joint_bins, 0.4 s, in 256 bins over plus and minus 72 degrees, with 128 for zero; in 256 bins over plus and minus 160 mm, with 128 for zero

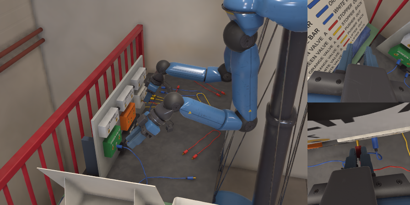R joints -7 4 95 -3 -74 7, 552 -167 166, 42 1 -91, 1 -100 0, 12. L joints 29 -15 136 1 -73 -1, 431 405 335, 66 35 -67, 47 -88 0, 28. Torso joints 831. Base. Camera 32 1381 1157, 25 -81 -53, -96 -28 -3

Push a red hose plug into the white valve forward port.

128 132 123 128 129 128 0 128 128 128 128 128 128 76 128 128 128 128
